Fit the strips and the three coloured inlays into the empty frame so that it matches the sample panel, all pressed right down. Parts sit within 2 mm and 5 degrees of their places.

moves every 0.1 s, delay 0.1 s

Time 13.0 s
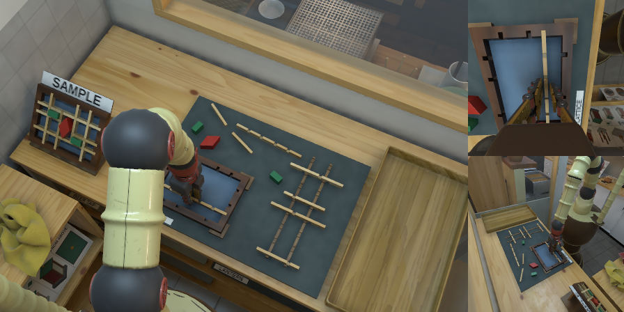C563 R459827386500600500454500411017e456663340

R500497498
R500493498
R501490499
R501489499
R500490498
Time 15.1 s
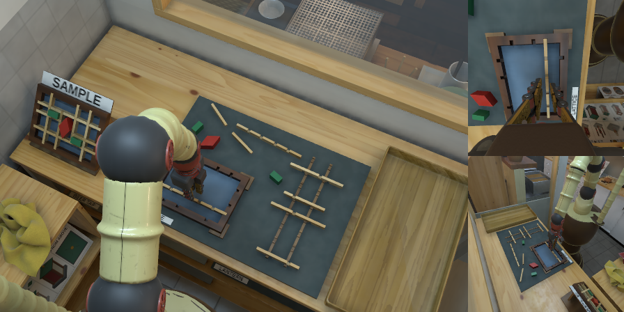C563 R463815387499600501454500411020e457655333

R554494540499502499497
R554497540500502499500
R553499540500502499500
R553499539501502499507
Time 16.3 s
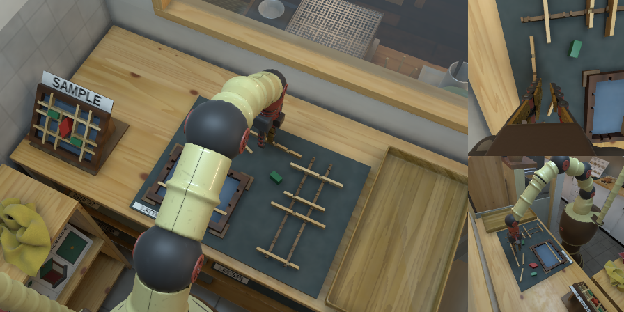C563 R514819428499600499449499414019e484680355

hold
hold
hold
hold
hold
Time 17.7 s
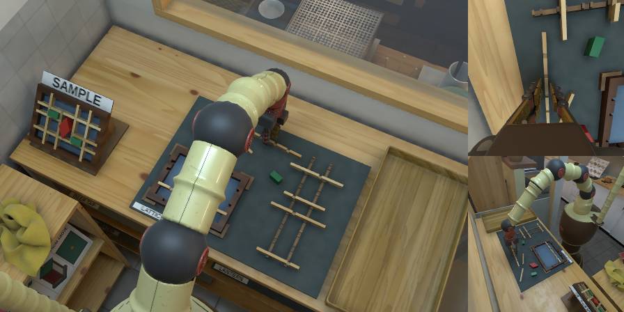C563 R518826434500600500448500415019e487688359

hold
R500500499
hold
R500499498500500500481
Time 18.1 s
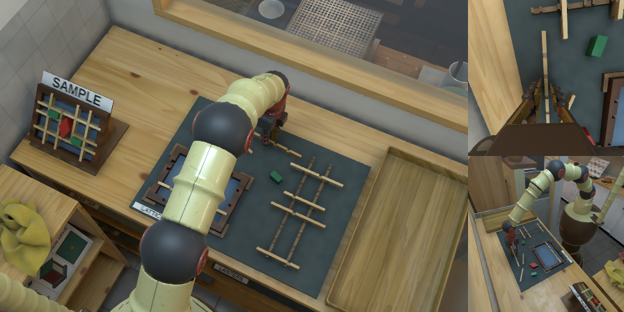C563 R518828434500600500448500415019e487689360

hold
hold
R500498499
hold
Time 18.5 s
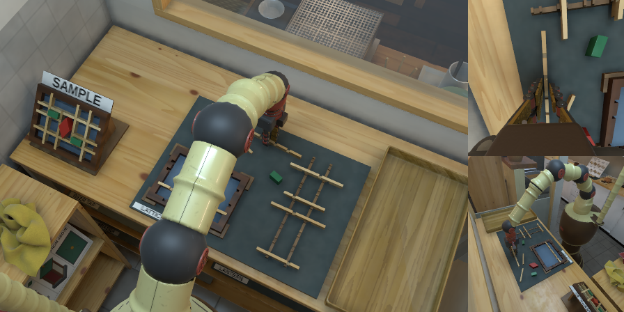C563 R518828434500600500448500415012e487689360

hold
hold
hold
hold
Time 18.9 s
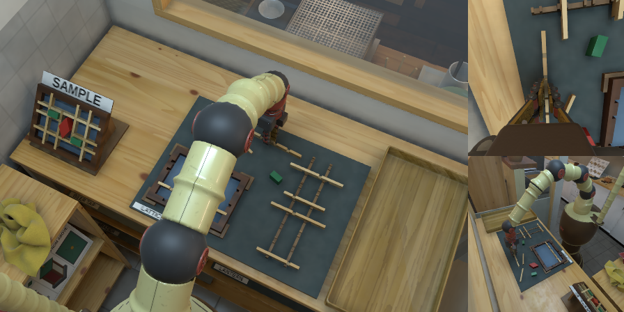C563 R518828434500600500448500415007e487689360

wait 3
R500491499
R499482498
R495471496501500500500
R488466491
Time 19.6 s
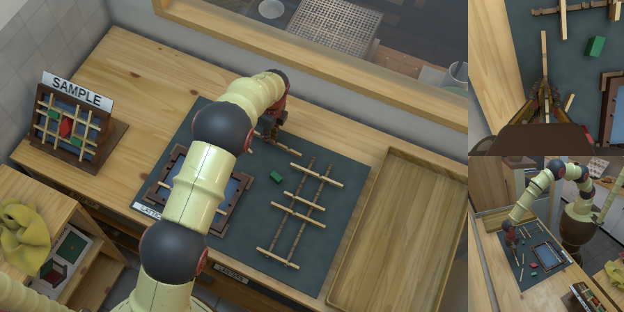C563 R517825434500600500448500415007e486687359

R472470482501499499500
R456479473502498498500
R447489468503498498500
R446494467503498498500
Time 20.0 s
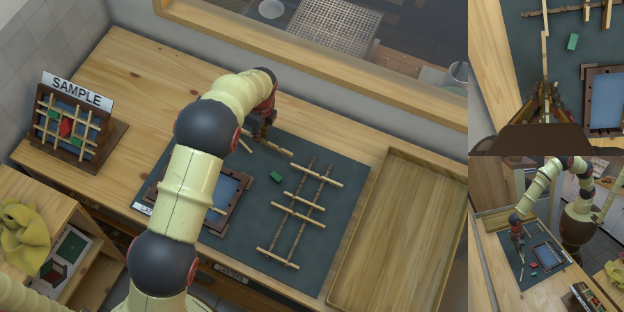C563 R506814427502600503449504414007e478673351

R447498467502497499500
R447500468502497499500
R450504470502498499500
R455507472502499499500
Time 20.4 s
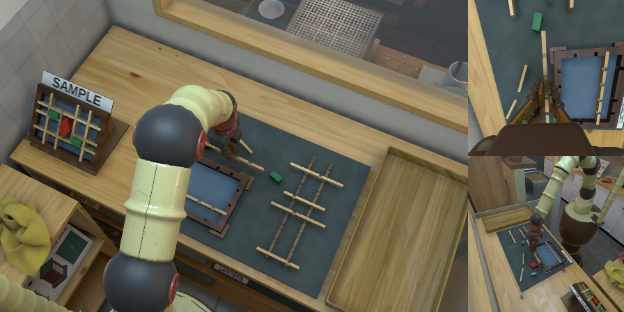C563 R484813413505600508453509412007e466662342

R466511478501499500500
R478513485501499500500
R490513493
R497510497
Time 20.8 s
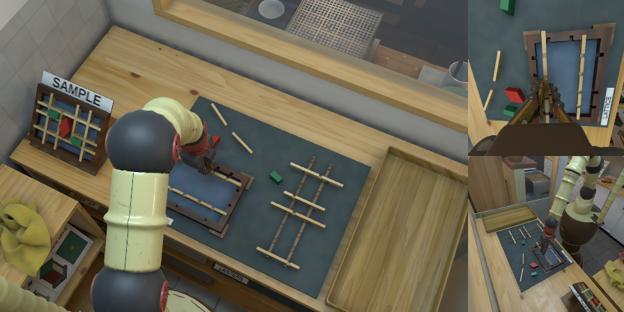C563 R470817404507599510454512412007e458661339

R500505499
R500501498
hold
hold
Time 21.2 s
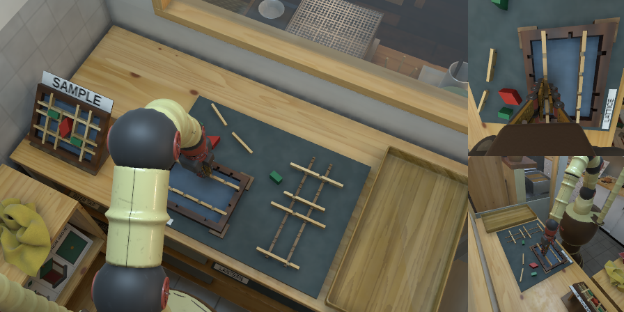C563 R468821403506599510454512412007e458663340

hold
hold
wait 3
R500500499
R500502499501500500500
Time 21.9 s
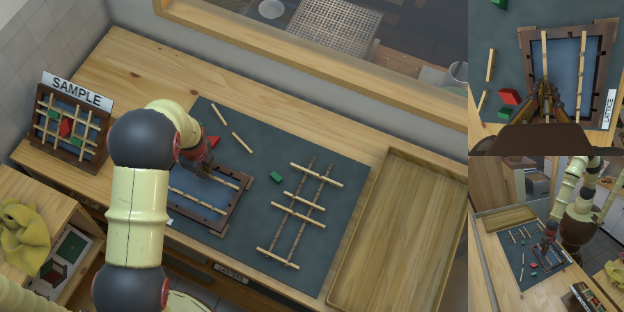C563 R468821403506599511454512412007e458663340

R500503498
R501502498
R500501499
R499500500500500500500
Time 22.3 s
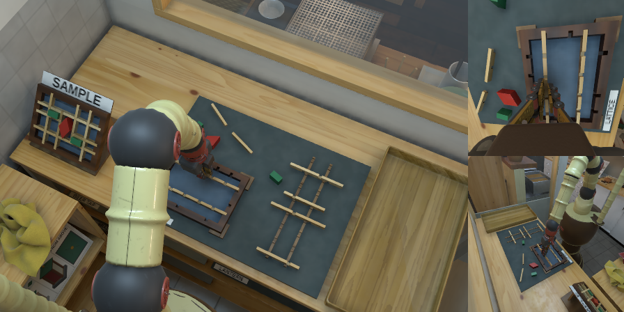C563 R468823403506599511454513412007e458664341

R498501499499500501500
R498501498498500502500
R499502498496500503500
R501503498494500504500
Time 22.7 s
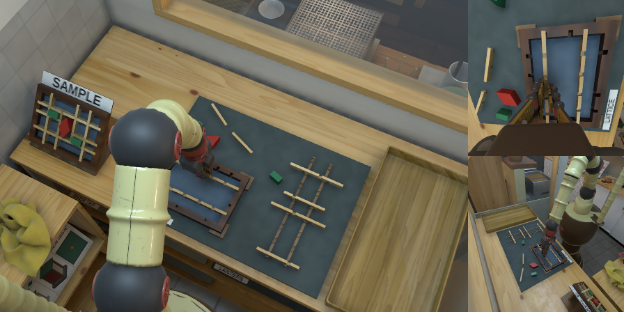C563 R468823403505599510454511412007e458664342

R501504499494500504500
R501506499496500503500
R501506499497499501500
R500505499
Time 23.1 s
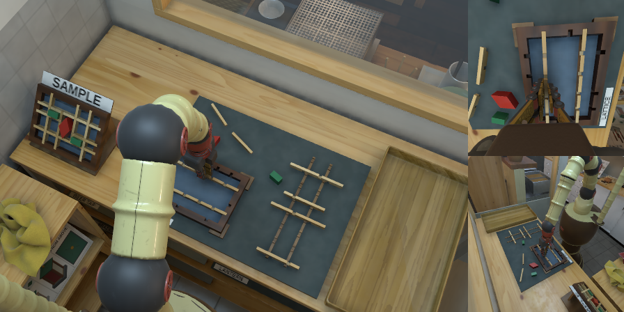C563 R468824404500600503454503411007e460666345

R500506499
R500498499500500500500
hold
hold
